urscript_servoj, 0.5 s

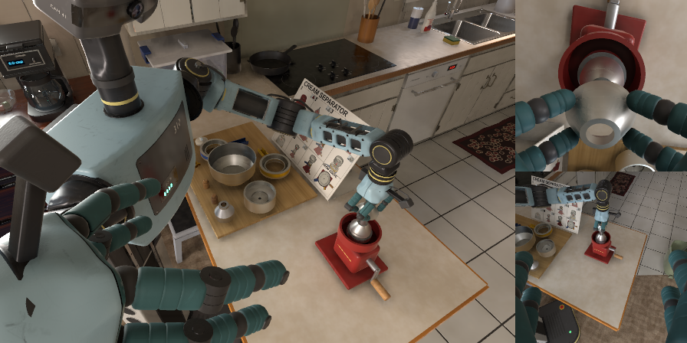R joints 25 86 40 107 -40 97 -106, 309 -298 660, 40 75 -53, 89 -45 4, 112, tips 19 -66 131, 19 66 131, -19 66 131, -19 -66 131. L joints 59 21 -50 75 53 -106 86, 556 150 222, 0 2 -100, -67 -74 -1, 36, tips 19 26 110, 19 -26 111, -19 -26 111, -19 26 111. Torso joints 899. Base. Camera 385 -415 864, -15 71 -69, 98 21 0
servoj([0.4351, 1.4931, 0.6926, 1.8759, -0.6902, 1.6871, -1.8587]) # right
rq_move(0) # right
set_thumb([0.019, -0.066, 0.131]) # right
set_index([0.019, 0.066, 0.131]) # right
set_middle([-0.019, 0.066, 0.131]) # right
set_ring([-0.019, -0.066, 0.131]) # right
servoj([1.0316, 0.3703, -0.8769, 1.3084, 0.9257, -1.8463, 1.5043]) # left
rq_move(174) # left
set_thumb([0.019, 0.026, 0.110]) # left
set_index([0.019, -0.026, 0.111]) # left
set_middle([-0.019, -0.026, 0.111]) # left
set_ring([-0.019, 0.026, 0.111]) # left
set_torso([0.899])
set_base([0.000, 0.000, 0.0000])

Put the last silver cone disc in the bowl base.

servoj([0.4349, 1.4953, 0.6919, 1.8746, -0.6890, 1.6863, -1.8597]) # right
servoj([0.9997, 0.3680, -0.9175, 1.2699, 0.9083, -1.7758, 1.4935]) # left
rq_move(208) # left
set_thumb([0.019, 0.011, 0.102]) # left
set_index([0.019, -0.003, 0.095]) # left
set_middle([-0.019, -0.004, 0.097]) # left
set_ring([-0.019, 0.004, 0.097]) # left
set_base([0.000, 0.000, -0.0002])
